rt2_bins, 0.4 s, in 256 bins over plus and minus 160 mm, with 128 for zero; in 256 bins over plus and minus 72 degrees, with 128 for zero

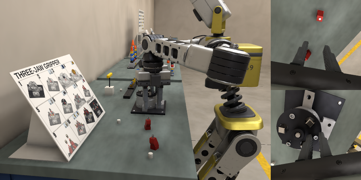R 307 -12 945, 0 0 -100, -88 -48 0, 15. L 296 300 980, 0 0 -100, -95 -30 0, 36. Base. Camera 242 1135 1257, 13 -96 -26, -99 -13 0

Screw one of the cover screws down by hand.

0 129 128 128 128 128 178 219 128 128 128 128 128 128 172 128 128 128
